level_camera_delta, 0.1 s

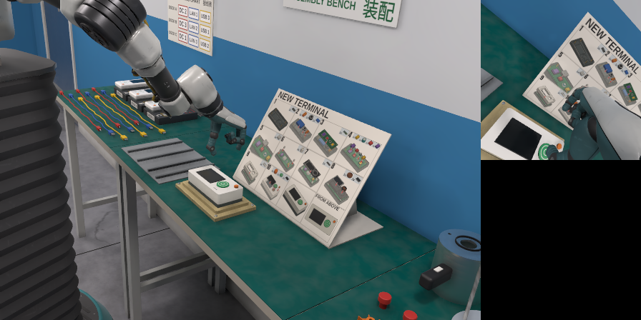R -12 485 1146, 0 100 0, 83 0 56, 42, tips 15 8 118, 15 86 119, 6 44 74, -10 41 66, -22 39 59. Base. Camera 625, 2 41 91, 100 -5 0

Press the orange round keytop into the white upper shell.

done
